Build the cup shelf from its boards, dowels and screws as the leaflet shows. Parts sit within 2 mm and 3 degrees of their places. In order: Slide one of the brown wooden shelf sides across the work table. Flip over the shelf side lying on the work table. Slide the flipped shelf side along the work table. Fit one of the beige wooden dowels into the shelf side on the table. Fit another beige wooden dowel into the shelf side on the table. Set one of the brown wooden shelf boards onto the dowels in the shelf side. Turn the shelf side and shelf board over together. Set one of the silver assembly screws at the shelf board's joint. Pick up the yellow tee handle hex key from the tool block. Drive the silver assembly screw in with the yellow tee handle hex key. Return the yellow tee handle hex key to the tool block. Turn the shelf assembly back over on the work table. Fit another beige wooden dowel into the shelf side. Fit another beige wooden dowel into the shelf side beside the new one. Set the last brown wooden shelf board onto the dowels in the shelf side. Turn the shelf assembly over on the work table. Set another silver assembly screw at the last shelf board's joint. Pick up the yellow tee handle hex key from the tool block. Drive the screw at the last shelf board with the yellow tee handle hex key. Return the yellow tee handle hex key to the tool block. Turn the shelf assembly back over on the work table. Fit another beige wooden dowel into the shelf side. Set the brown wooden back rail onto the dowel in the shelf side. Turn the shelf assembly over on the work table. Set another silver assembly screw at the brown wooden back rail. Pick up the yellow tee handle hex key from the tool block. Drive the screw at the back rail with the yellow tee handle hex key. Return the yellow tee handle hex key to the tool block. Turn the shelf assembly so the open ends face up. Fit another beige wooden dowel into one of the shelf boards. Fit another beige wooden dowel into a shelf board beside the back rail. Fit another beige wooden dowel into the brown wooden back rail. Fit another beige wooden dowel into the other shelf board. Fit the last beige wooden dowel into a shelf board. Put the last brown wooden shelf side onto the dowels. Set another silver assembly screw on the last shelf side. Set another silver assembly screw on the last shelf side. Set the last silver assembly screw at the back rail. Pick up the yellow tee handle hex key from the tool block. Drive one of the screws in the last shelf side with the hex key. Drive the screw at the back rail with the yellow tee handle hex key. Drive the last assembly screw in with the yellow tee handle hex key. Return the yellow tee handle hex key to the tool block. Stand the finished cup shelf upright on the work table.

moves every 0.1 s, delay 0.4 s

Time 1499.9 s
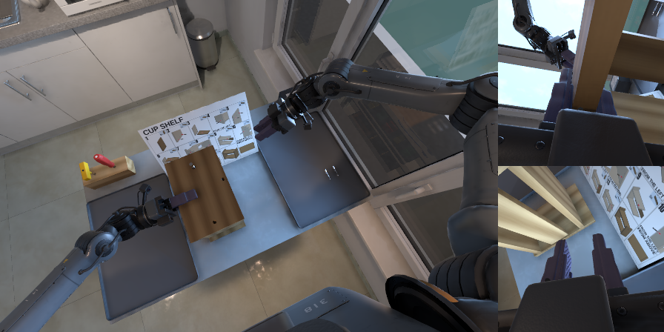C571 R510668336432570477491523597027e611587308 L463662283592500540500600500021e384614190

R513507504
hold
R499500500
hold
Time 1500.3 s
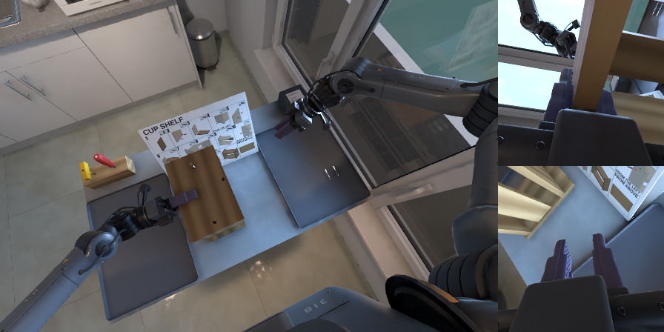C571 R528676342441579482513531594027e615585305 L463662283592500540500600500021e384614190

hold
hold
R499500500
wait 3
R516509502497505495500
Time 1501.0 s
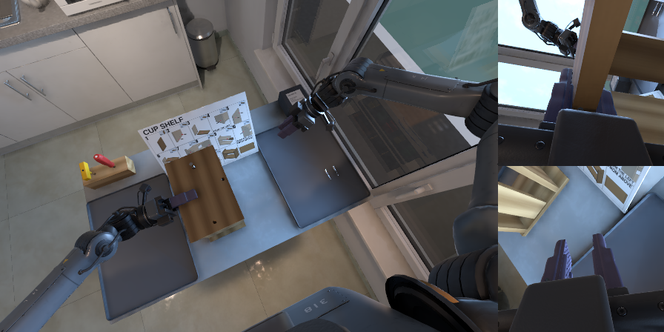C571 R530677342442579483515531594027e616585305 L463662283592500540500600500021e384614190

R533519504494510491500
R539522503493511490500
R537521502493511489500
R534523500493511489500
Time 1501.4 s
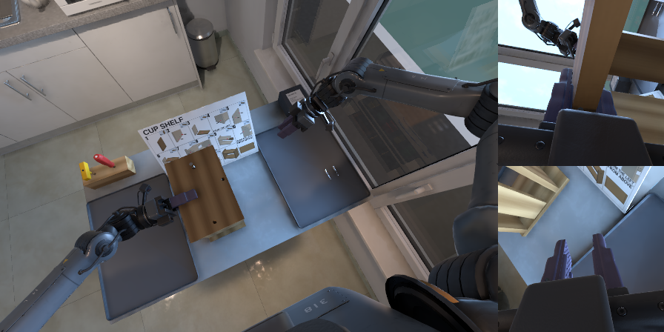C571 R529677342442579483515531594027e616585305 L463662283592500540500600500021e384614190

R532524498493511489500
R531524497494510488500
R531523496494510488500
R531523495493510488500
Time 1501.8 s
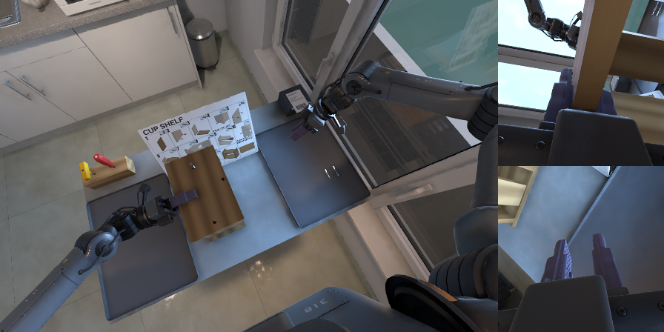C571 R545686343452586483534537586027e618586303 L463662283592500540500600500021e384614190

R531523494494509488500e493504504
R529523491494509488500
R528523490494509487500
R525523490494508487500
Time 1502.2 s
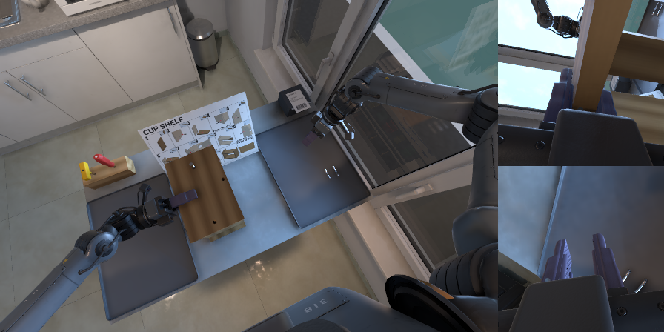C571 R559696342464591481554537575027e617589303 L463662283592500540500600500021e384614190

R522523490495508488500
R521523487495508487500
R522523484495507485500
R519523483495506485500
